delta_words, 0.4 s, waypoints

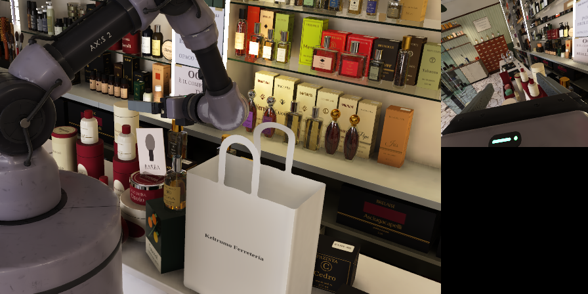R -151 412 1281, -72 18 67, 69 10 71, 110. Camera 780, 2 38 93, 100 -5 0

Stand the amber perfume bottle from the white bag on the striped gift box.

R right 45 up 13 away 11 tipnear 15 cw 8 tipright 1 close 19
